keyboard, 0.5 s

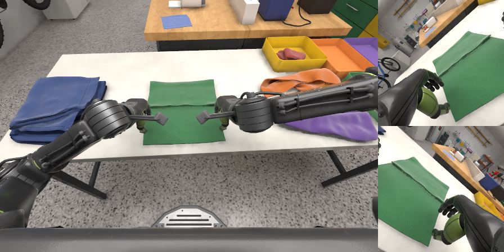R 107 439 332, -1 99 11, -10 -11 99, 44, tips 15 17 124, 21 76 125, 4 77 125, -13 76 121, -28 79 109. L -147 440 322, 0 99 11, 0 11 -99, 44, tips 15 -17 124, 21 -76 126, 4 -76 125, -13 -77 122, -27 -79 110. Base. Head 0 55. Camera 509, 0 82 57, 100 0 0

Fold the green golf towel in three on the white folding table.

R> f8 s10 k2 middle 0 -1 0 little 0 -1 0 L> d2 f7 s10 k2
